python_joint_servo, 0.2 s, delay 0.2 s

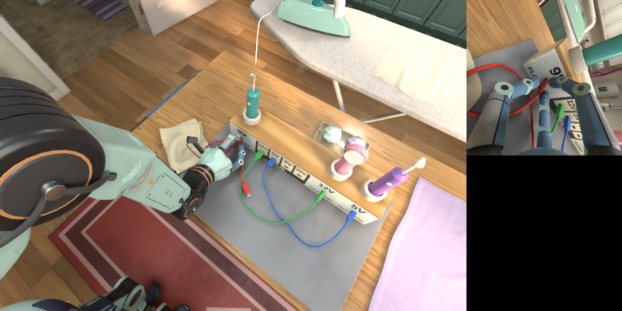R joints 10 62 108 -7 -63 61, 655 -85 58, 93 -5 -36, 14 -87 47, 19, tips 0 -18 146, 15 8 147, -15 9 147. Torso joints 322. Base. Camera 364 -270 661, 37 25 -89, 51 -86 -3
arm.servo_j([0.166, 1.085, 1.882, -0.126, -1.101, 1.071])
arm.gripper.move(0.019)
arm.move_thumb(0.000, -0.018, 0.146)
arm.move_index(0.015, 0.008, 0.147)
arm.move_middle(-0.015, 0.009, 0.147)
torso.move(0.322)
base.move(0.000, 0.000, 0.000)

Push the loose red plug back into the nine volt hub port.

arm.servo_j([0.166, 1.049, 1.930, -0.126, -1.113, 1.069])
arm.gripper.move(0.024)
arm.move_thumb(0.000, -0.020, 0.147)
arm.move_index(0.018, 0.010, 0.147)
arm.move_middle(-0.017, 0.010, 0.147)
